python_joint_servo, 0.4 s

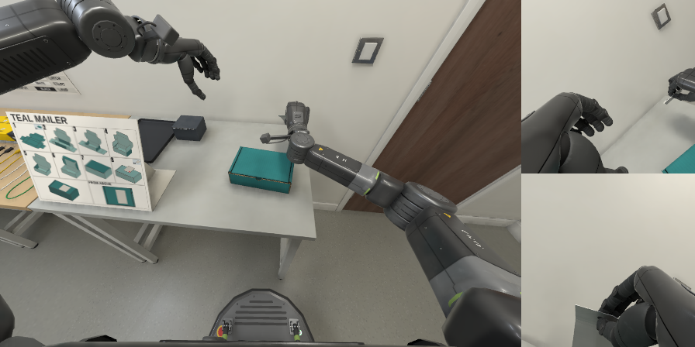R joints 65 26 -70 87 -25 -58 89, 702 -100 1035, 83 0 -56, 56 -8 82, 0, tips 15 40 123, 20 51 125, 4 52 124, -12 50 121, -27 51 109. L joints 122 49 -99 99 86 -46 36, 565 143 1199, 28 -24 -93, -85 38 -36, 56, tips 15 -12 124, 21 -83 126, 4 -83 125, -13 -84 122, -27 -85 110. Torso joints 294. Base. Camera 92 2 1383, 67 1 -75, 1 -100 0
right.servo_j([1.133, 0.446, -1.226, 1.511, -0.436, -1.012, 1.561])
right.gripper.move(0.000)
right.move_thumb(0.015, 0.040, 0.123)
right.move_index(0.020, 0.051, 0.125)
right.move_middle(0.004, 0.052, 0.124)
right.move_ring(-0.012, 0.050, 0.121)
right.move_little(-0.027, 0.051, 0.109)
left.servo_j([2.121, 0.861, -1.727, 1.734, 1.505, -0.807, 0.620])
left.gripper.move(0.056)
left.move_thumb(0.015, -0.012, 0.124)
left.move_index(0.021, -0.083, 0.126)
left.move_middle(0.004, -0.083, 0.125)
left.move_ring(-0.013, -0.084, 0.122)
left.move_little(-0.027, -0.085, 0.110)
torso.move(0.294)
base.move(0.000, 0.000, 0.000)

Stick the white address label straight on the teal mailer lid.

right.servo_j([1.006, 0.500, -1.228, 1.757, -0.591, -1.099, 1.672])
right.move_thumb(0.017, 0.046, 0.121)
right.move_index(0.020, 0.045, 0.123)
right.move_middle(0.004, 0.049, 0.122)
left.servo_j([1.991, 0.747, -1.721, 1.590, 1.696, -0.812, 0.241])
left.gripper.move(0.044)
left.move_thumb(0.016, -0.023, 0.123)
left.move_index(0.021, -0.077, 0.126)
left.move_middle(0.004, -0.081, 0.125)
left.move_ring(-0.013, -0.081, 0.122)
left.move_little(-0.027, -0.082, 0.110)
